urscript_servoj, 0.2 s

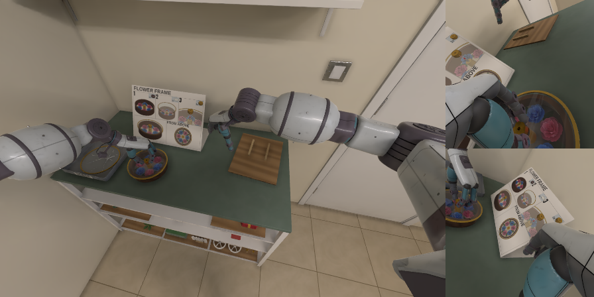R joints 73 46 -74 109 51 -60 34, 677 -87 190, 1 0 -100, 85 52 0, 85, tips 21 -14 152, 22 128 153, 8 54 93. L joints 78 52 -90 80 110 -45 -57, 713 272 66, 1 1 -100, -34 94 1, 17, tips 22 -39 153, 34 -76 154, 9 -77 154. Torso joints 553. Base. Head -9 48. Camera 126 -13 732, 67 -11 -74, -16 -99 0
servoj([1.2738, 0.8007, -1.2977, 1.9014, 0.8868, -1.0435, 0.5921]) # right
rq_move(74) # right
set_thumb([0.021, -0.014, 0.152]) # right
set_index([0.022, 0.128, 0.153]) # right
set_middle([0.008, 0.054, 0.093]) # right
servoj([1.3565, 0.9044, -1.5626, 1.4034, 1.9232, -0.7845, -0.9984]) # left
rq_move(219) # left
set_thumb([0.022, -0.039, 0.153]) # left
set_index([0.034, -0.076, 0.154]) # left
set_middle([0.009, -0.077, 0.154]) # left
set_torso([0.553])
set_base([0.000, 0.000, 0.0000])
set_head([-0.1576, 0.8303])

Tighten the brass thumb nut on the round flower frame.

servoj([1.2724, 0.8001, -1.2984, 1.8986, 0.8879, -1.0414, 0.5908]) # right
rq_move(73) # right
set_thumb([0.022, -0.014, 0.152]) # right
set_index([0.022, 0.130, 0.153]) # right
set_middle([0.008, 0.054, 0.094]) # right
servoj([1.3401, 0.8160, -1.5000, 1.2423, 2.0349, -1.0607, -1.4044]) # left
rq_move(251) # left
set_thumb([0.022, -0.055, 0.147]) # left
set_index([0.032, -0.066, 0.151]) # left
set_middle([0.009, -0.069, 0.151]) # left
set_base([0.000, 0.000, -0.0001])
